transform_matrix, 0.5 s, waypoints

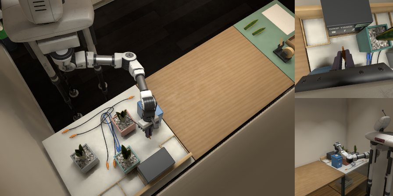R 768 334 144, 47 -11 -87, 29 -92 27, 12. Base. Camera 1112 162 1465, -39 16 -91, 31 95 4
matrix: 0.830 0.295 0.474 0.768 0.387 -0.916 -0.107 0.334 0.403 0.272 -0.874 0.144; gripper: 0.012
base: 0.000 0.000 0.000

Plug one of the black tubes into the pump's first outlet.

matrix: 0.821 0.297 0.488 0.815 0.375 -0.925 -0.068 0.315 0.431 0.238 -0.870 0.067; gripper: 0.000
